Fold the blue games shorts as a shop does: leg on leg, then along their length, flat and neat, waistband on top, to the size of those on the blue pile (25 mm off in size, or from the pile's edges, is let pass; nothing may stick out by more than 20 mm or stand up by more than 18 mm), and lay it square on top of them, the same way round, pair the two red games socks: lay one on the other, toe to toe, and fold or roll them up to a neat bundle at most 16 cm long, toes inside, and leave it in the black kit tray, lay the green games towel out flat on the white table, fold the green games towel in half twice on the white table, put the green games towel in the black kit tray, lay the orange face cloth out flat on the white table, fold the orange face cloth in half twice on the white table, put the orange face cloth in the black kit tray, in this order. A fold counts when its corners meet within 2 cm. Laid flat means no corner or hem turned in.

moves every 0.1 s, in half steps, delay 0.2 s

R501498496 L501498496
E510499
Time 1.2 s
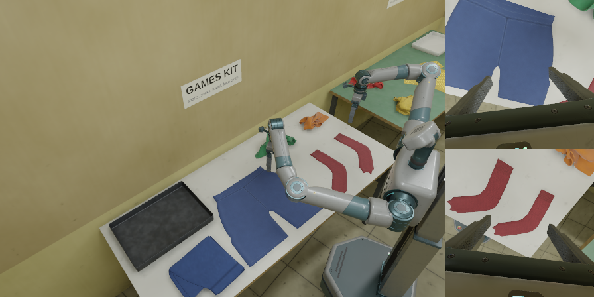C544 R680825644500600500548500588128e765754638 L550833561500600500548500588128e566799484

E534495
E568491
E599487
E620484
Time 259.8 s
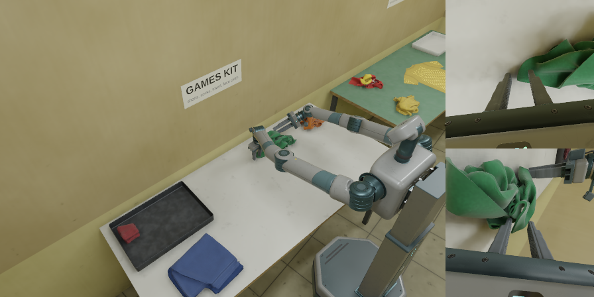C544 R568882681413545480456411490036e687836635 L534902639497599515580493560038e563818549

hold
hold
R502498497500500500497 L504500498502500501497
R501500498500500500508 L506500499502500501508
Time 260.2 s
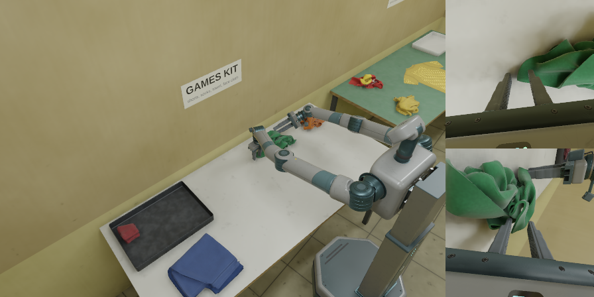C544 R569882681413545480456411490036e688836635 L534902639497599515580493560038e563818549

R500500500500500500497 L508500499500500500497
R497498500 L510498500
R496496502502500501497e457494480 L508500499500500500497
R497500500e454500475 L508500499
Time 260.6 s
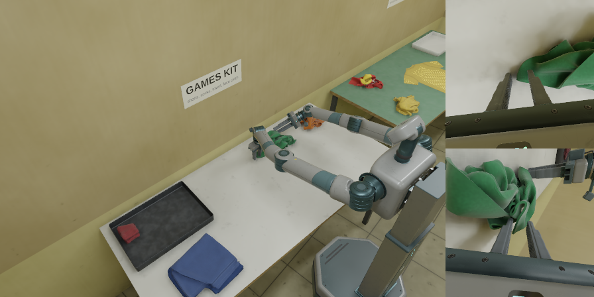C544 R568882681413545480456411490030e687836635 L534902640497599515580493560031e563818549

R502504497501500498497e461502478 L508500499500500500497
Re471500485 L508500499
R505500494498500499497 L510500500500500500497
R505498494500500500500 L510500500
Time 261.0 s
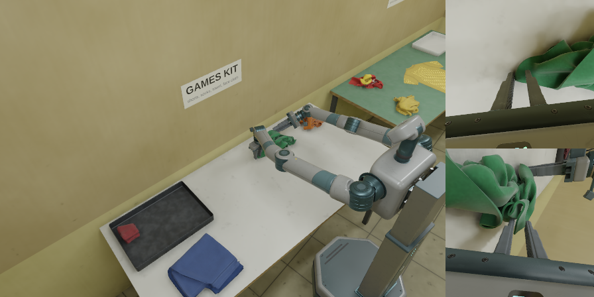C544 R567882682413545480456411489024e682836632 L535902640497599515580493560025e563818550

R504496495500500500497 L510500500500500500497
L509500502
R505494494500500500497 L510500500500500500497
R505496494 L510500500
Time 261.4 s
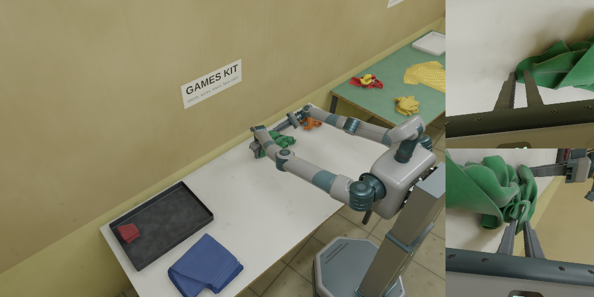C544 R568883682413545479456411490018e680836631 L536902641497599515579493560019e565818551

R506496495500500500497 L508500499500500500497
hold
R503496492500500500497 L507500498500500500497
R503496492
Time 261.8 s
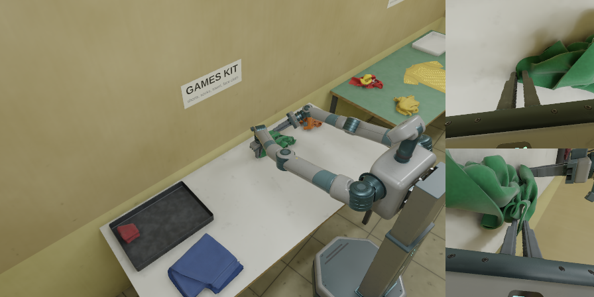C544 R568883682413545479456411490012e680835631 L537902642497599515579493560013e565818551

R505496494500502500497 L504500495502500501497
hold
L504502495500500500497
hold
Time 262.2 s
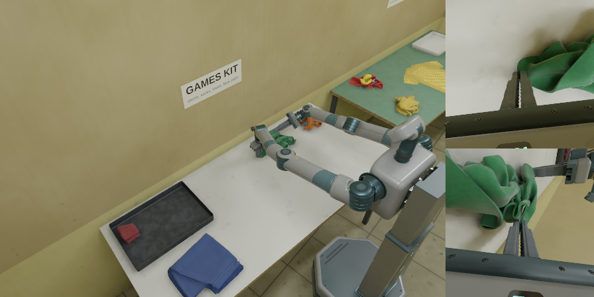C544 R567883682413545479456411490005e680836631 L537902642497599515579493560005e565818551

hold
R502496494500500500508
hold
L504502495500500500508
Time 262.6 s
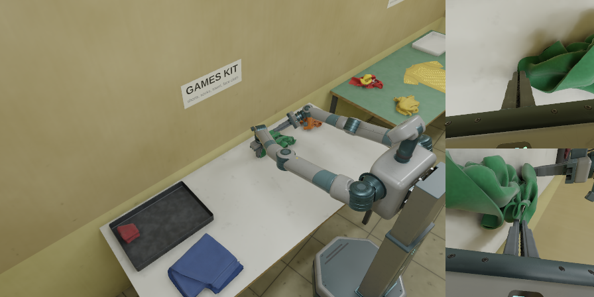C544 R568883682413545480456411490005e681837632 L537902642497599515579493560003e565818551

hold
R505496494
hold
hold
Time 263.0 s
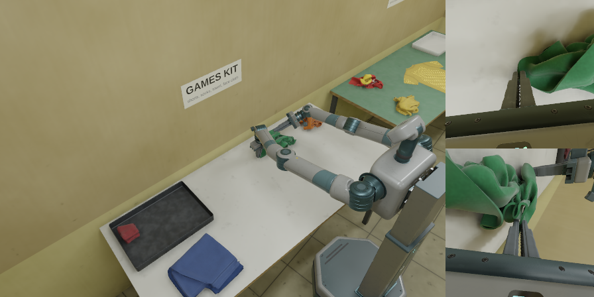C544 R567883682413545480456411490005e681836631 L537902642497599515579493560003e565818552

hold
R505496494502500501492 L504500495502500501492
hold
hold
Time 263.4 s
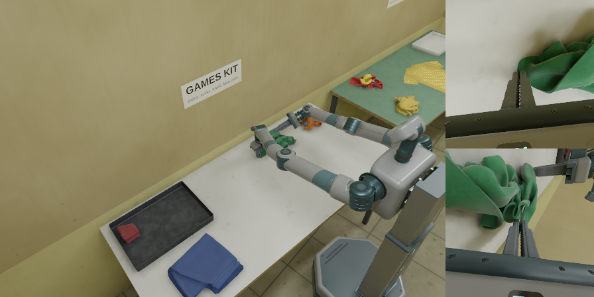C544 R568883682413545480456411490005e681837632 L537902642497599515579493560003e565818551

hold
R502496494
hold
L504502495
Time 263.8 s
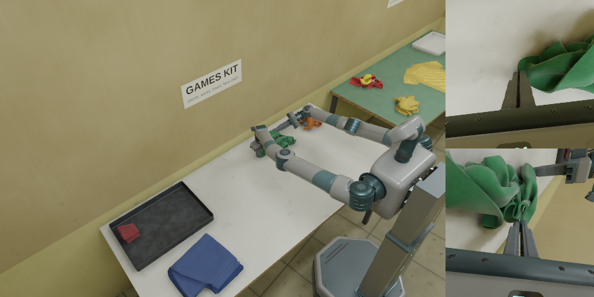C544 R568883682413545480456411490004e682837632 L537902642497599516579493560002e564818551

hold
hold
R506490495 L504494495500498497500
R510484493500500497500 L505484496499498494500
R516472492 L508466496498494489500
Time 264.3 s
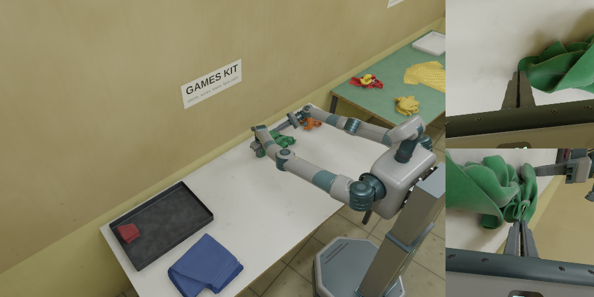C544 R568883682413545480456411490004e682837632 L537902642497599516579493560002e564818551

R521460489501500496500 L511446496498490486500
R530450487 L510428493497486480500
R535444484501500496500 L512418491498484476500
R536442482501498496500e555488527 L513414490504482475500
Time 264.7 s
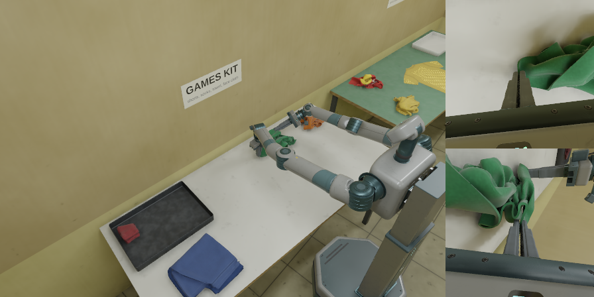C544 R570878682414547480454412489004e690839635 L537896642502599515576489564002e566815552

R535440481501498496500 L516412489510482477500
R536440479501498496500 L515412487516482479500e428468435
R535442477499500494500 L516412482519482479500
R538442476501500496500 L517412481519482479500
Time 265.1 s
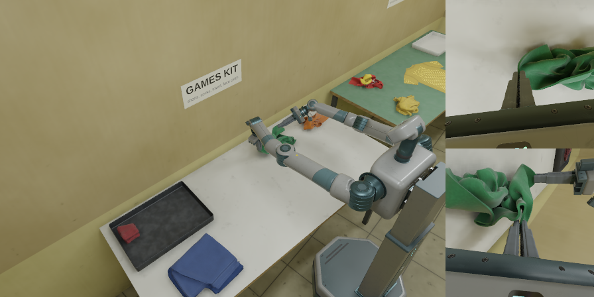C544 R575869679415549481452413489004e701838640 L539882641514597518567478571002e559809547

R540444477501498496500 L520414477519482479500
R540444477501498496500 L521414476519482479500
R539446479 L521416473519484479500
R535450477501500496500 L520422470517484481500
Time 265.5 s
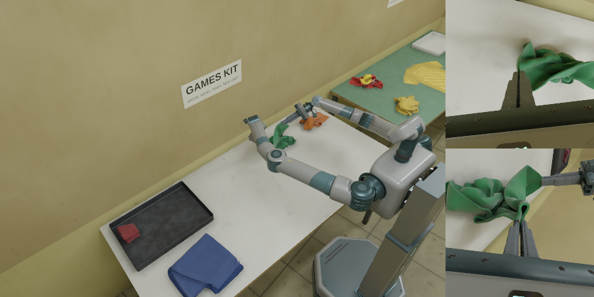C544 R582860676417552481450414488004e711835643 L542868639522593530556463574002e547805533

R533456480501500496500 L519432472515486481500e465492443
R526466482 L517448478511490486500
R520476487 L512464484508494489500
L507480490505496494500
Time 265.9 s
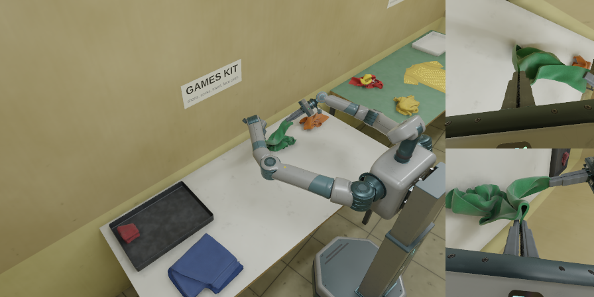C544 R587853673418554481448416488004e716832645 L544857635527588540546452575002e541804524

hold
hold
hold
hold
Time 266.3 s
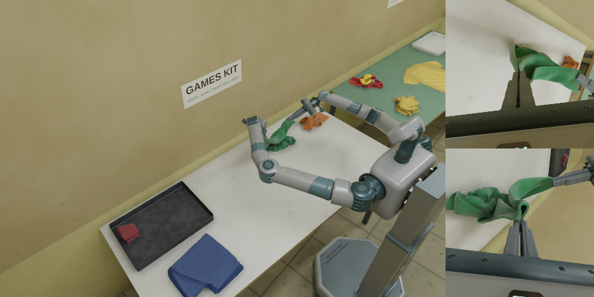C544 R589850672418554481447416488004e718832646 L546852633530585543541447574002e538803519

hold
R501498498 L501498498
R500500500
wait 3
R501496496498500499500 L502490497500498497500
